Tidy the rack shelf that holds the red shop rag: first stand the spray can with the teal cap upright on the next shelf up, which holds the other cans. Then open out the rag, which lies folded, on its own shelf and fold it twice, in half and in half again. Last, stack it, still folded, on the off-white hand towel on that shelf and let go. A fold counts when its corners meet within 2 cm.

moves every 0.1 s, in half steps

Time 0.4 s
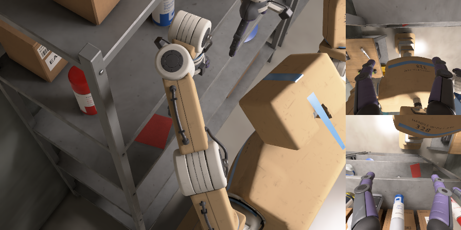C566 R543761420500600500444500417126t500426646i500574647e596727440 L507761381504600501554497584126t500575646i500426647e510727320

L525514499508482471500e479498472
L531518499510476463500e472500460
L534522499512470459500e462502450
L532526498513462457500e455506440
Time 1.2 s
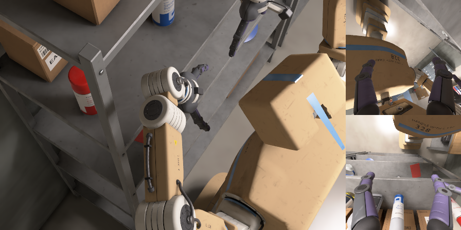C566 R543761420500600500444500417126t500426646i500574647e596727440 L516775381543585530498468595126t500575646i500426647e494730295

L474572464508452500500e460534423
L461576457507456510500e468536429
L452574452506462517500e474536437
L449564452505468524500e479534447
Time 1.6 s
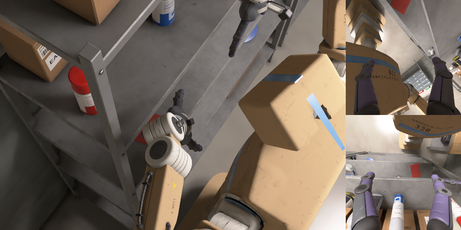C566 R543761419500600500444500417126t500426646i500574647e596727440 L506794371524584548468460586126t500575646i500426647e486738279

R503498500 L451554456504472525500e485530458
L459542464503480523500e489524468
L471526475503486517500e495516479
L485512486502492510500e498506490
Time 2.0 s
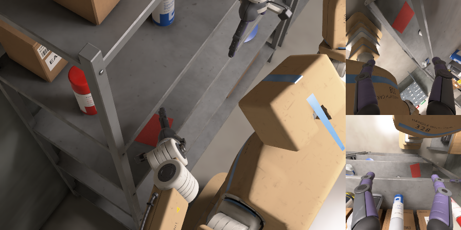C566 R543761419500600500444500417126t500426646i500574647e596727440 L497802365506585553462453580126t500575646i500426647e483744271

hold
L503498500
hold
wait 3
L506496500
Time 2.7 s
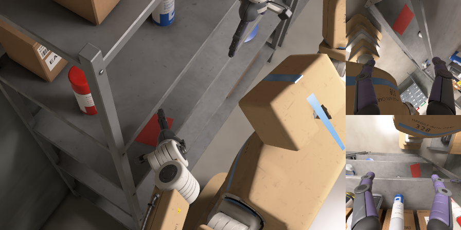C566 R543761419500600500444500417126t500426646i500574647e596726439 L496802364504585553462452579126t500575646i500426647e483744270

L507494498
L506496500
hold
hold
hold
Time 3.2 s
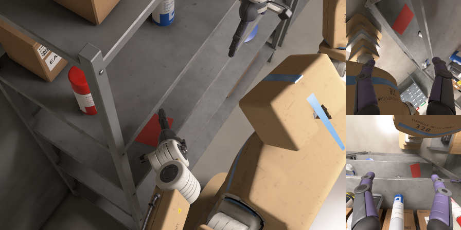C566 R543761419500600500444500417126t500426646i500574647e596726439 L497802364504585553462452579126t500575646i500426647e484744270

hold
L504498501499500499500
L507500504500500497500
L512504508501500493500
L514508511501498490500e479512513
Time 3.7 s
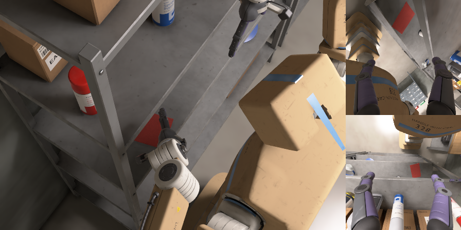C566 R543761419500600500444500417126t500426646i500574647e596726439 L498803365506585553461453579126t500575646i500426647e483744271

L515510514501498487500e472516518
L517512517501498484500e471520519
L520514519502498480500e469522521
L525516521501498476500e464528524
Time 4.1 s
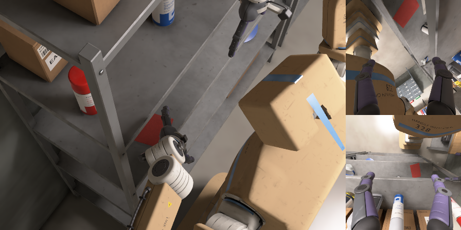C566 R543761420500600500444500417126t500426646i500574647e596727440 L501806369515583554454458578126t500575646i500426647e477748275

L526516522501496473500e461534527
L528516523502494472500e460540525
L530514526502494469500e458546527
L533516526502492463500e458554527
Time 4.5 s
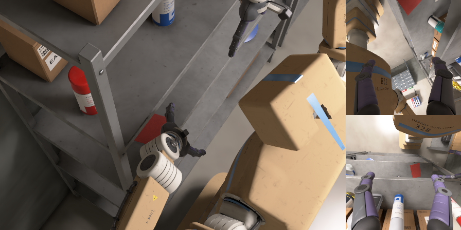C566 R543761419500600500444500417126t500426646i500574647e596726439 L507809374531578555443469576126t500575646i500426647e468756281

L533514526502490460500e458564524
L530512526500488459500e462566522
L529510528500486456500e465572519
L528510529499484452500e467582518
